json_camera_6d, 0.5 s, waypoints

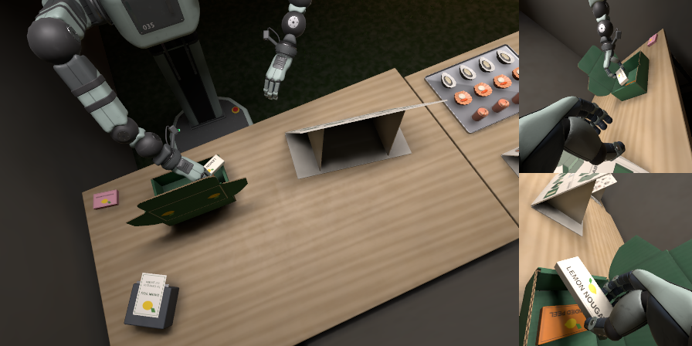R -184 11 900, 13 35 93, 89 37 -26, 35, tips 12 14 104, 18 63 105, 3 59 105, -11 56 101. L 41 -265 912, -4 57 82, 42 -74 53, 31, tips 12 -18 104, 18 -61 105, 3 -61 105, -11 -61 102. Base. Camera 1732, -6 -36 -93
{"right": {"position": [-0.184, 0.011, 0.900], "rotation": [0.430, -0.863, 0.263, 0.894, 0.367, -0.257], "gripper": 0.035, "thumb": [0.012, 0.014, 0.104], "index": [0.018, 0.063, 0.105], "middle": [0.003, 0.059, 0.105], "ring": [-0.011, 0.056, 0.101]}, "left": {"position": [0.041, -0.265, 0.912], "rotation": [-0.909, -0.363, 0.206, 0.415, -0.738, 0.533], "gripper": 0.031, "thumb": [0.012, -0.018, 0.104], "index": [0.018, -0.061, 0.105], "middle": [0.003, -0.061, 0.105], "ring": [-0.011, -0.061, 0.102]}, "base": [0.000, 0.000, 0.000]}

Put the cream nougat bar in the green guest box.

{"right": {"position": [-0.270, 0.073, 0.899], "rotation": [0.814, -0.568, 0.117, 0.539, 0.665, -0.517], "gripper": 0.020, "thumb": [0.015, 0.048, 0.093], "index": [0.017, 0.045, 0.101], "middle": [0.003, 0.047, 0.101], "ring": [-0.010, 0.052, 0.101]}, "left": {"position": [0.041, -0.265, 0.912], "rotation": [-0.909, -0.363, 0.205, 0.415, -0.738, 0.533], "gripper": 0.031, "thumb": [0.012, -0.018, 0.104], "index": [0.018, -0.061, 0.105], "middle": [0.003, -0.061, 0.105], "ring": [-0.011, -0.061, 0.102]}, "base": [0.000, 0.000, 0.000]}
